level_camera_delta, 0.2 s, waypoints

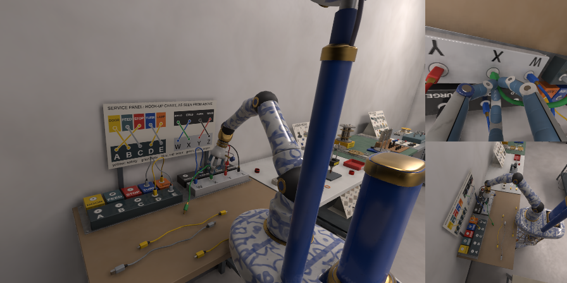R 29 520 1113, -27 96 -9, -91 -28 -31, 3, tips 0 -6 145, 10 6 147, -9 5 147. Base. Camera 611, 2 30 95, 100 -6 0

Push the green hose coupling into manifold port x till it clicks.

R501512500500500500497t500503499i491495496m508496496 B500500500
